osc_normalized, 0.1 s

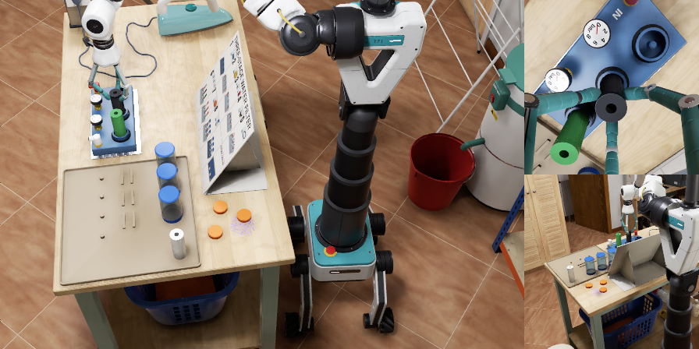R -145 -748 985, 1 0 -100, -34 94 -1, 30, tips 0 -21 199, 18 10 199, -19 12 199. Base. Camera 1321 -378 2414, -62 4 -78, 5 100 1

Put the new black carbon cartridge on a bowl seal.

[0.000, 0.001, 0.003, 0.000, 0.000, 0.000, 0.65, 0.000, -0.012, 0.003, 0.013, 0.010, 0.003, -0.014, 0.009, 0.003, 0.000, 0.000, 0.000]
